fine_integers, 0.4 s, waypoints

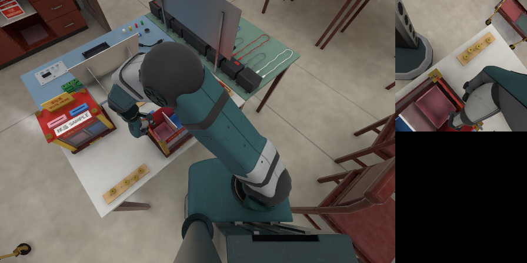R 328 384 1018, 44 -41 -79, -61 51 -61, 0, tips 15 25 123, 19 35 67, 5 41 64. Base. Head 0 66. Camera -4 173 1717, 41 0 -91, 0 -100 0
32820,38404,101779,-11635,25092,-8667,0,1489,2528,12315,1895,3527,6720,539,4051,6399,0,0,0,-15,11510

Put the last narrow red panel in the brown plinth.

33014,38472,101704,-11491,25159,-8616,18,1493,2514,12317,1987,3646,6690,540,4098,6414,7347,-149,-547,-21,11504
